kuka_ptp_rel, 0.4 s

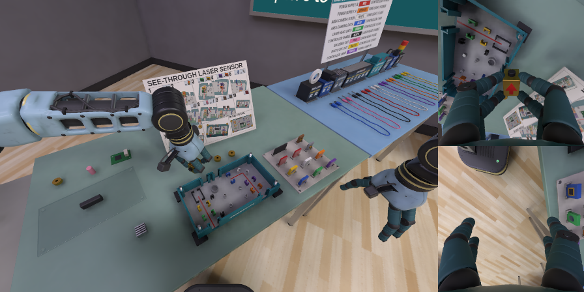R joints 92 102 -92 132 90 -91 17, 319 -384 116, 0 0 -100, 98 21 0, 112, tips 19 -66 131, 19 66 131, -19 66 131, -19 -66 131. L joints 105 37 -104 113 91 -73 -47, 449 73 134, 17 -11 -98, 54 84 0, 20, tips 18 19 129, 19 -17 130, -19 -17 130, -19 18 130. Torso joints 699. Base. Head 0 47. Camera 133 -1 549, 68 0 -73, 0 -100 0

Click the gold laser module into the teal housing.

R: PTP_REL {A1 0.78, A2 -5.18, A3 1.81, A4 -3.49, A5 0.23, A6 -2.33, A7 0.15}
R: GRIP(94.2)
R: SET_thumb({thumb_x 0.0, thumb_y 11.9, thumb_z 0.0})
R: SET_index({index_x 0.0, index_y -11.9, index_z 0.0})
R: SET_middle({middle_x 0.0, middle_y -11.9, middle_z 0.0})
R: SET_ring({ring_x 0.0, ring_y 11.9, ring_z 0.0})
L: PTP_REL {A1 1.53, A2 -0.26, A3 0.09, A4 4.16, A5 -0.91, A6 -1.82, A7 13.96}
L: GRIP(4.7)
